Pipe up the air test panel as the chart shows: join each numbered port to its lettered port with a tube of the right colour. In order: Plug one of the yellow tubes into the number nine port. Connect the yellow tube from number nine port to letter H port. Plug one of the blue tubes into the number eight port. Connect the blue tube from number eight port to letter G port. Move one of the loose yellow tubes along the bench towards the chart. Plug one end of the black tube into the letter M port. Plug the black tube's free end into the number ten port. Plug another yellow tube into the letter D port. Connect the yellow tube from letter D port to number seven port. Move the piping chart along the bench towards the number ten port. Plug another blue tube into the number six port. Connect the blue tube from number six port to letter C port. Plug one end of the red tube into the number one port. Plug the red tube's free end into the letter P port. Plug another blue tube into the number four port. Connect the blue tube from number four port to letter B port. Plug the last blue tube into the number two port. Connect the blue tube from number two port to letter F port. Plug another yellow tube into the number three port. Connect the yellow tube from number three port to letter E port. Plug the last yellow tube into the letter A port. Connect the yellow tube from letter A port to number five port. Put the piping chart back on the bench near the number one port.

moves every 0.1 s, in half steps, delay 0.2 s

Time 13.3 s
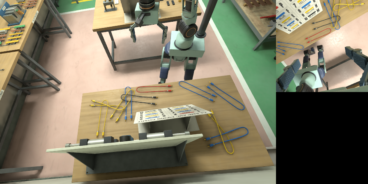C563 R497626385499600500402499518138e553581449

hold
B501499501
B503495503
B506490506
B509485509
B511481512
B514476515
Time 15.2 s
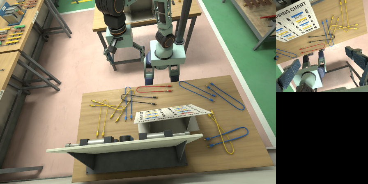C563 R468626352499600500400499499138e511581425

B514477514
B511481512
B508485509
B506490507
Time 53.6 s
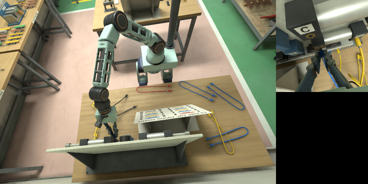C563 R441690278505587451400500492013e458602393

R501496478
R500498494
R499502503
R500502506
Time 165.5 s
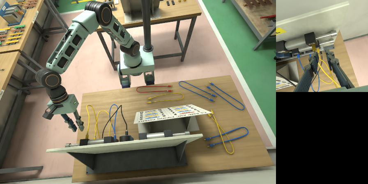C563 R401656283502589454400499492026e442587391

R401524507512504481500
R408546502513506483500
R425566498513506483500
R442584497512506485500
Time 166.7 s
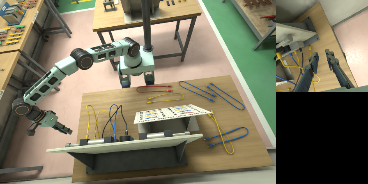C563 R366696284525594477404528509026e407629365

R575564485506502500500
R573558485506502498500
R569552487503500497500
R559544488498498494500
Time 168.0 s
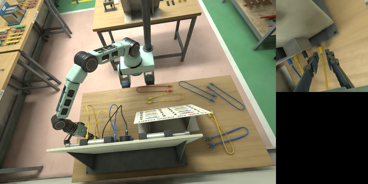C563 R396726277534592480407536511026e415627360

R516528490
R514530491502502499500
R512526492
R510520492
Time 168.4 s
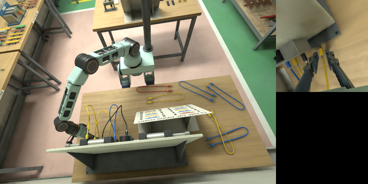C563 R398731276534592481408536513026e415629358

R506512494
hold
R500502500
hold
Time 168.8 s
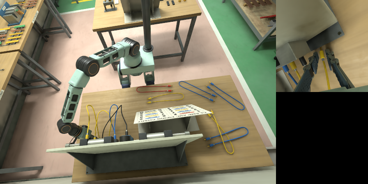C563 R400734274534592481408537513026e416632356

hold
R500500500500502500474
hold
hold
hold
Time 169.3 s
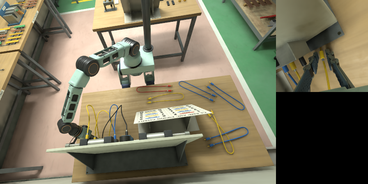C563 R400735274534592481408537514024e416632356

hold
hold
R493488504501498502500
R479468512502496506500
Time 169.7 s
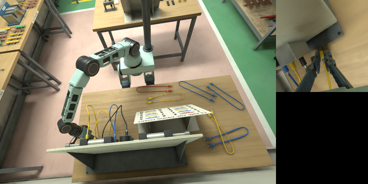C563 R400735274534592481408537514013e416632356

R462452519505494513500
R450448521508490523500
R446452523508486531500
R446460521510486535500
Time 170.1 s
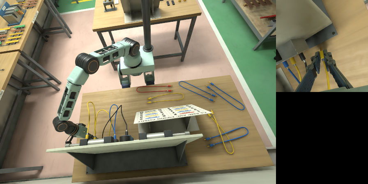C563 R394727277528595484405530511013e417628358

R447454524505484534500
R448440528500482532500
R455424536491482524500
R469412538484482514500
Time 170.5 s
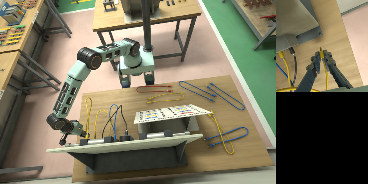C563 R382717282505599490400505501013e423620359

R478404541478480503500
R489404542477480495500
R498404545478478491500
R511408549481476488500
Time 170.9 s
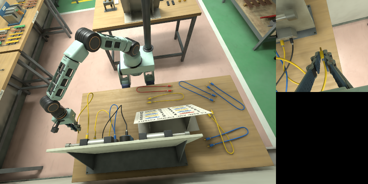C563 R376698291499597476401495487013e426604372

R521412556485472488500
R536422562492470488500
R552434560497468491500
R569444559501466491500
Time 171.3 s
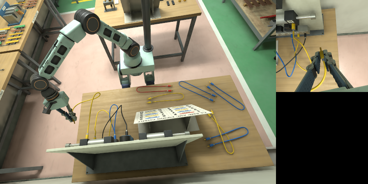C563 R379678302511593464405499469013e427594390

R586460549504470494500
R598478532506476498500
R607492516504480501500
R607502503503486501500
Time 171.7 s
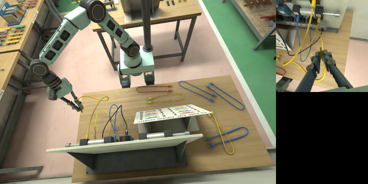C563 R395668314522592468414503449013e435587400

R607512491500492500500
R604516483497498497500
R604520475492504494500
R597522469487508494500
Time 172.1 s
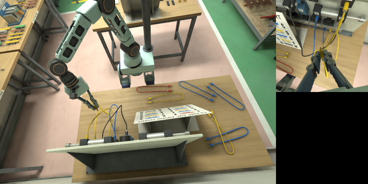C563 R418669314524593471419502441013e446582405

R590524465484512491500
R576522463482514489500
R552516472484512491500
R523508486
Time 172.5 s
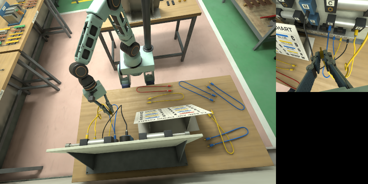C563 R438674307526588460415501447013e454581409

R503500497
hold
hold
R501504497500502500500
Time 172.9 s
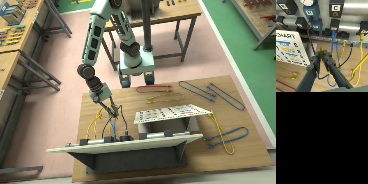C563 R443675304527585454413501450013e455580410

R507522485502508499500
R513542470506516498500
R518562460509524495500
R519576456509528490500
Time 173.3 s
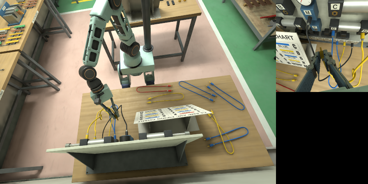C563 R444678302526585454411502454013e455580409

R515590457510526486500
R506598462509524482500
R498598471502522482500e441538438
R492594477497522486500e434542449
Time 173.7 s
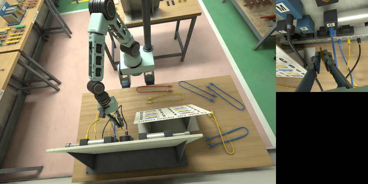C563 R448696293525587457405513471013e447585396

R487580479491520492500
R486570477487518498500
R485556480484516503500
R484544484483514506500
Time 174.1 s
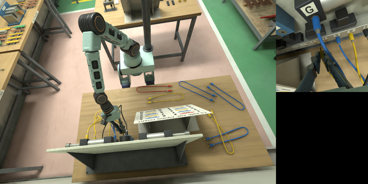C563 R446715287525583450403521485013e434593384

R486520490487508505500
hold
hold
hold
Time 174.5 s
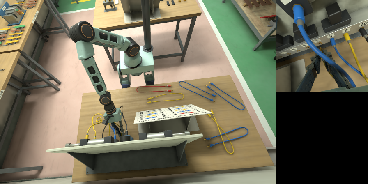C563 R444723284518579441402517492013e417603383

R500502500
hold
hold
R501502496
R502506489
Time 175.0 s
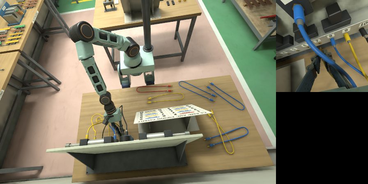C563 R444723284519578441402517491013e416603383

R503506484
R501502485
R500500487
R501500489
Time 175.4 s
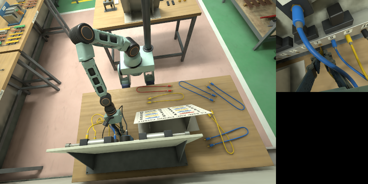C563 R444724282519578441402517491013e417604381

R500500487
R500500487
R503500484
R502500476
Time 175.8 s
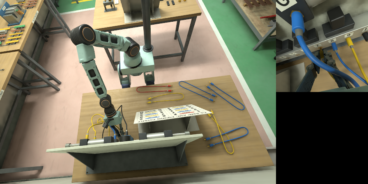C563 R444723279519578441402517491013e418604380

R500498470
R502496468
R501496466
hold
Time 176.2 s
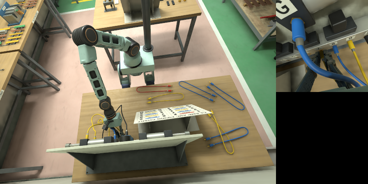C563 R444723277519579442402518491013e422604377

R500498481
R499502492
R499502498
R499502498
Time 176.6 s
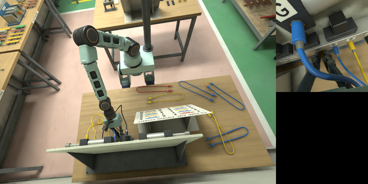C563 R444723276519579442402517492013e423604376

R499502498
hold
hold
R499502498500500500510
R500502500500500500506
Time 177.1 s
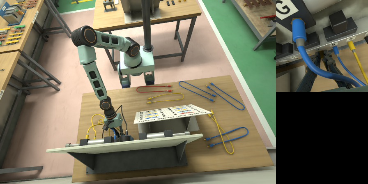C563 R444723276519578441402517491013e420604377

hold
hold
hold
R501500504
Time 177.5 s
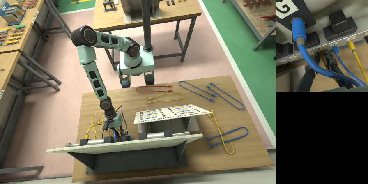C563 R444723277518578440402517492019e420605377

R500500506
hold
hold
hold
R500500500502500499481
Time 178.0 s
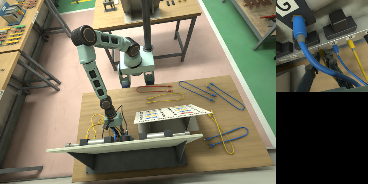C563 R445723277518578440402517492019e420604378

hold
hold
hold
hold
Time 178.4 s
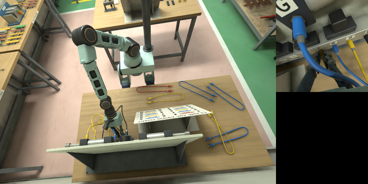C563 R444723277518579441402517492014e421604378

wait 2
R501498496
R501498491499498498500
R502496480
R501494472
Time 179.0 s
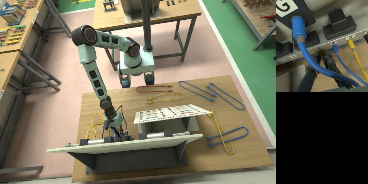C563 R444723277518579441402517492013e421604377

R502494474
R503494478
R502498489
R501500497
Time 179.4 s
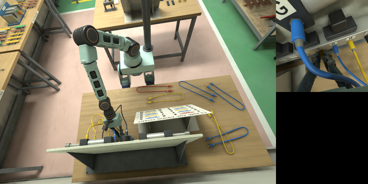C563 R444723277520579443402518491013e423603376

R502500499
R501500502
hold
hold
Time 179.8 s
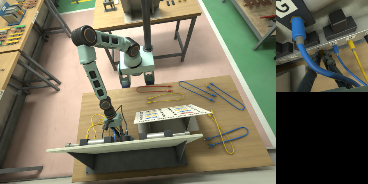C563 R444723277519578441402517491013e420604377

hold
hold
R501498502
R501498504
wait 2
R501498504500500500513
hold
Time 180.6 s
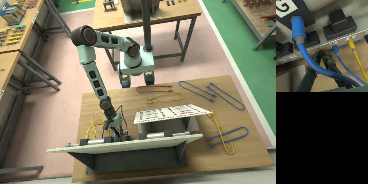C563 R444723277519578441402517491013e420604378

hold
R497500499
R499498503504496501500
R502480512512490504500
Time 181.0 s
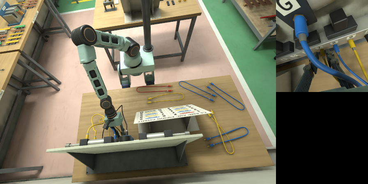C563 R445723278519578441402517492026e420604378

R505456521516484509500e625442495
R512436530520482514500e635442511
R516424535520484516500e621450526
R519420538521488518500e596458541
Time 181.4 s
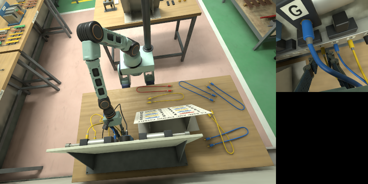C563 R445719280520583447402514486026e434597377

R519414536518488517500
R511410532517486511500
R502410529515484506500
R497410528513480502500
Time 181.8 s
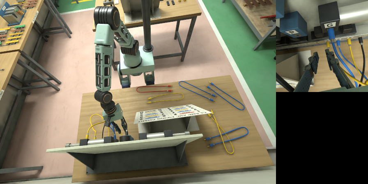C563 R449701288514591461403505477026e454588386

R498412530513478500500
R502412535512478498500
R507414538512478498500
R510422541511478501500
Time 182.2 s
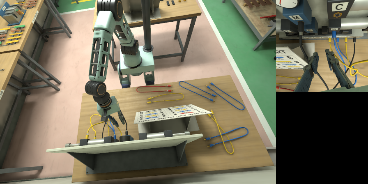C563 R449682295516594472407505464026e457584394

R510438537509482501500
R507466521504490501500
R502492506502496499500
hold
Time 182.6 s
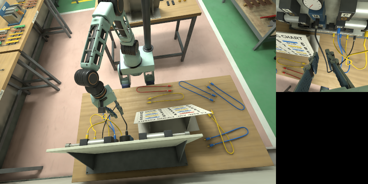C563 R451665303520596481413508451026e458582400

hold
hold
hold
R499502498
hold
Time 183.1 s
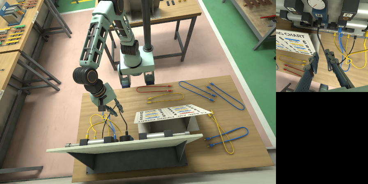C563 R451664304520596482414509450026e458582400

hold
hold
R502492499506486506514
R504486499513474513500
R508484497514470516500
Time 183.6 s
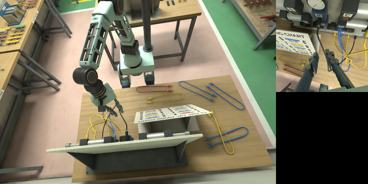C563 R451664303520596482414509450026e458582400

R508484499515468518500
R506484500515468518500
R506486498515470518500
R506486500517470518500
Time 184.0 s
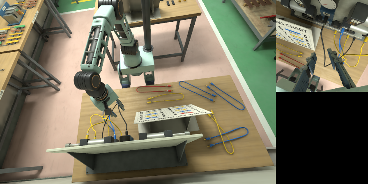C563 R452661303512599495426505433040e458584393

R507486502517470518500
R508488499516470516500
R509488501517470518500
R506488500515470518500
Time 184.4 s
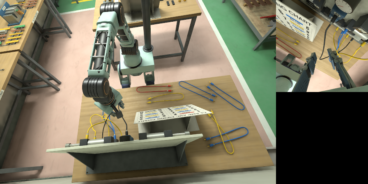C563 R454658303498600508442505419040e460587385

R509488501515472518500
R509490501517472519500
R509492501517472519500
R509492501517472519500
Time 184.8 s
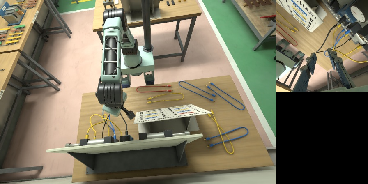C563 R455655304482597517460509409040e463590379

R508492504515472520500
R507492502515472520500
R510492503516472522500
R510494503516474522500
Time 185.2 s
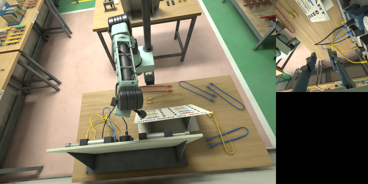C563 R457653304463590523479516404040e468593374

R510496503516472522500
R507496502515472520500
R508496504516472522500
R508496506514474523500
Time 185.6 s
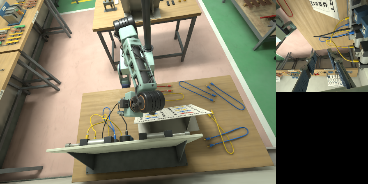C563 R459651304444580524496525403040e473595372

R508496506513474521500
R505496502506484513500
hold
hold
